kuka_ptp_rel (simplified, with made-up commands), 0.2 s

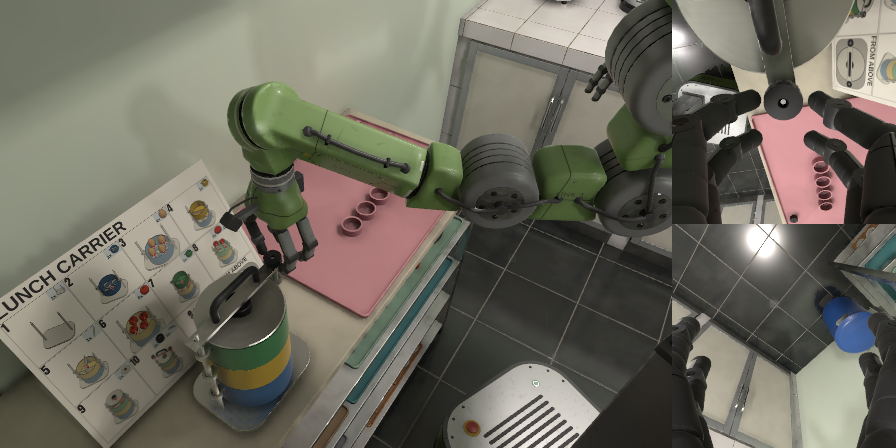R joints 32 -25 81 56 122 145 26, 409 -397 201, 0 0 -100, 42 91 0, 126, tips 18 -74 147, 18 74 147, -18 74 147, -18 -74 147. L joints 53 -8 84 36 122 145 -99, 351 552 244, 0 0 -100, 98 21 0, 36, tips 19 26 146, 18 -26 146, -18 -26 146, -18 26 146. Torso joints 825. Base. Camera -148 760 859, 59 -37 -72, -53 -85 0

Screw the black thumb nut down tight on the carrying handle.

L: PTP_REL {A1 -0.32, A2 0.84, A3 -1.80, A4 1.46, A5 -1.22, A6 1.18, A7 7.21}
L: GRIP(36.1)
